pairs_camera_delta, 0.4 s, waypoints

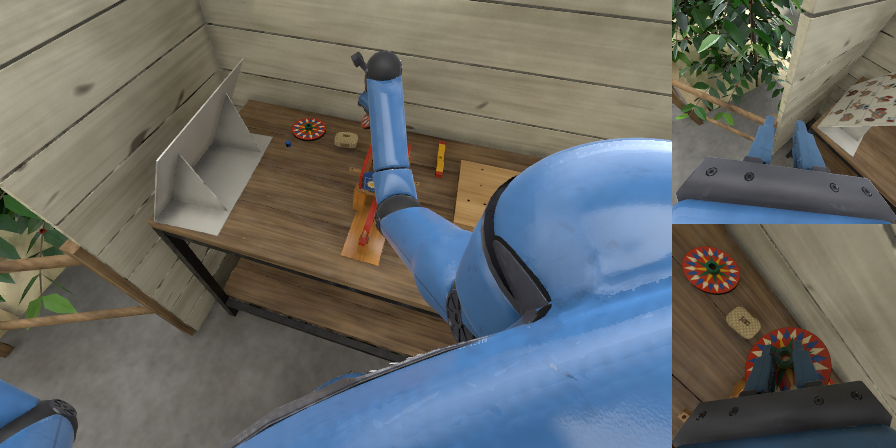R 109 -336 866, 4 -4 100, 68 -73 -5, 27. L -614 7 433, -31 -29 91, 93 -31 21, 28. Base. Head -32 55. Camera 691, 0 -57 -82

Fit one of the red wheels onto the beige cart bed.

R: position x=-73 y=+75 z=-18 rotation rx=-6.3 ry=+20.1 rz=-12.0 grip=-27 | L: position x=+0 y=+0 z=+0 rotation rx=-0.3 ry=-0.3 rz=-0.4 | base forward=+0 left=+0 turn_left=+0.0
